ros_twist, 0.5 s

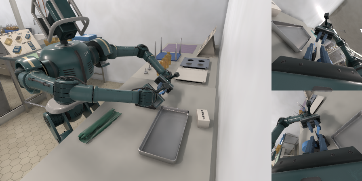R 509 174 994, -29 87 -41, 83 1 -56, 16. L 491 244 976, 37 -93 6, -73 -24 64, 24. Base. Camera 933 -485 1440, -57 67 -48, 77 63 -5

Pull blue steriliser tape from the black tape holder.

right_twist: {linear: {x: -0.004, y: -0.020, z: -0.027}, angular: {x: 0.11, y: 0.01, z: 0.14}}
right_gripper: {position: 0.019}
left_twist: {linear: {x: 0.000, y: 0.000, z: 0.000}, angular: {x: 0.00, y: 0.00, z: 0.00}}
left_gripper: {position: 0.024}
cmd_vel: {linear: {x: 0.000, y: 0.000}, angular: {z: 0.000}}
